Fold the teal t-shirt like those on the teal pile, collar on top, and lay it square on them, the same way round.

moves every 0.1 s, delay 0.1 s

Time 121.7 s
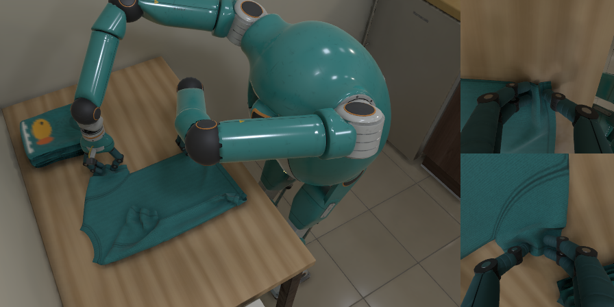C550 R409744442500600500400500498022t500480644i512519645m488519645e434644499 L475744462499600500587500549019t500518644i512481646m488483645e489661393

Rt500494502i500506502m500506502 L500502500t500508502i500496501m500493502
R500503500i500506502m500506502 Lt500507502i500496501m500494502
Rt500498501i500503501m500503501 L500503499t500504501i500498500m500497501
R500503500t500505499i500497500m500497500 L499503499t500495499i500504499m500503499
R499503500t500510497i500492498m500493498 Lt500489497i500510498m500508498
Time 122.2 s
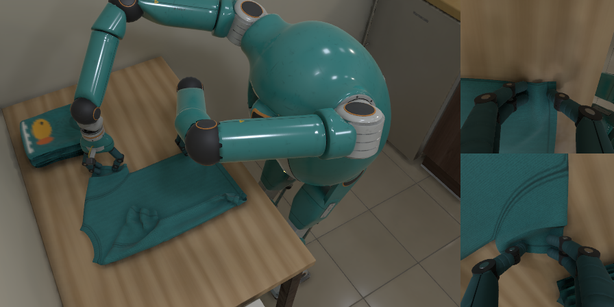C550 R409744442500600500400500498030t500476645i512523646m488523646e434644499 L475744462500600500587500549029t500524645i512477647m488479646e489661393

Rt500514495i500489497m500490497 L499503499t500484495i500513497m500511497
Rt500512496i500490497m500490497 Li500510497m500510497
Rt500509497i500493498m500492498 L500502499t500491497i500508498m500508498
R500502500t500503500i500497500m500496500 Lt500498500i500503500m500504500
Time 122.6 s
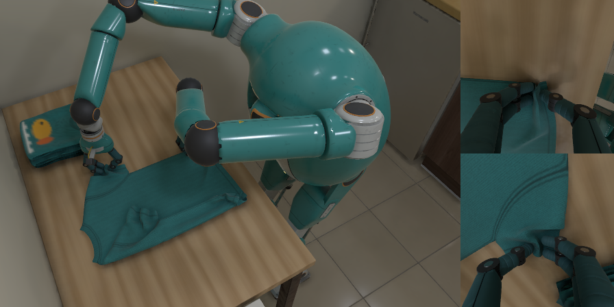C550 R408745442500600500400500498008t500488641i512513644m488514644e434644498 L474745462500600500587500549005t500510641i512488644m488487644e489661393

Rt500499502i500500501m500500501 L500502500t500502502i500500501m500501501
R500502500t500496503i500502502m500502502 Lt500503502i500499501m500500501
R500503500 L500503500t500503502i500498501m500499501
R500504500t500496502m500503502 Lt500504503m500498502
Ri500503502 Li500497502m500497502
Rt500496502m500503502 Lt500505503
